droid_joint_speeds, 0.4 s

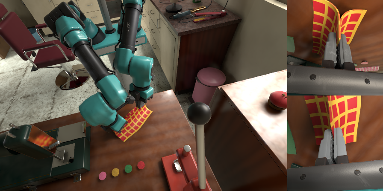R joints -9 72 47 -6 71 72, 799 -103 62, -15 22 -96, 85 52 -1, 3. L joints -18 60 83 -17 33 -27, 731 6 63, 14 -22 -97, 85 53 0, 3. Camera 1113 -47 599, -62 12 -78, 32 94 -11

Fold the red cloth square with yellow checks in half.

[-0.08, -0.25, 0.36, -0.06, 0.03, -0.51, 0.95, -0.18, -0.33, 0.66, -0.56, -0.31, 1.34, 0.95]
